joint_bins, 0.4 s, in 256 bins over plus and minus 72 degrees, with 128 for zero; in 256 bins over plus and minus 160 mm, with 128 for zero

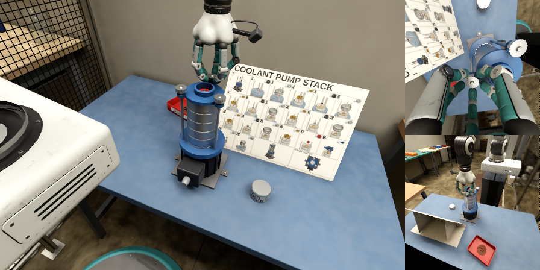R joints 10 20 117 0 44 -131, 517 -82 313, -1 0 -100, -51 86 0, 33, tips 0 -24 147, 23 -7 146, 14 20 147, -14 20 147, -23 -7 147. Torso joints 804. Base. Camera 34 -304 584, 66 33 -68, 48 -88 3

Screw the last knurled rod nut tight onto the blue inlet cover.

128 129 128 129 127 73 52 128 128 128 128 128 128 128 128 128 128 128 128 129 128 128 128 128 128 128
